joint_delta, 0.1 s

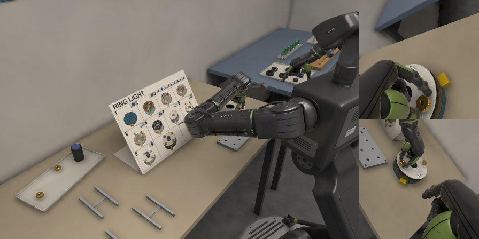R joints 89 85 -66 137 102 -68 10, 328 -231 1040, 0 2 -100, 71 71 1, 72, tips 15 -12 123, 15 105 124, 7 44 75, -10 40 67, -21 39 59. L joints 67 28 -71 113 51 -75 38, 451 -5 908, 1 0 -100, -75 66 -1, 3, tips -1 -34 125, 31 -59 126, 7 -45 73, -10 -40 65, -21 -40 59. Torso joints 384. Base. Camera -372 857 1614, 71 -44 -55, -54 -84 -2

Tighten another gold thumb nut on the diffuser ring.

R500500500500500500500501t501500500i500500501m500500500r500500500l500500500 L500500500500500500500508t505506499i496493500m500500499r500500499l500500500 B500500500
